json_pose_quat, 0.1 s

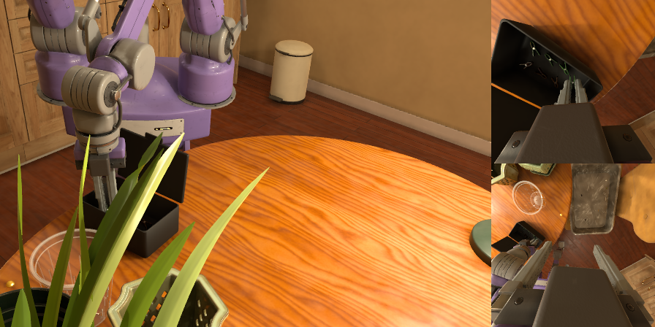R 529 -235 360, 0 0 -100, 0 -100 0, 80. L 400 -31 40, -5 3 -100, 4 -100 -3, 8. Camera 1129 85 600, -83 15 -53, 13 99 9
{"right": {"position": [0.529, -0.235, 0.360], "rotation": [0.000, 1.000, 0.000, 0.000], "gripper": 0.080}, "left": {"position": [0.400, -0.031, 0.040], "rotation": [0.017, -0.999, -0.020, 0.023], "gripper": 0.008}}

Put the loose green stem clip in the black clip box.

{"right": {"position": [0.529, -0.236, 0.360]}, "left": {"position": [0.399, -0.030, 0.024], "gripper": 0.005}}
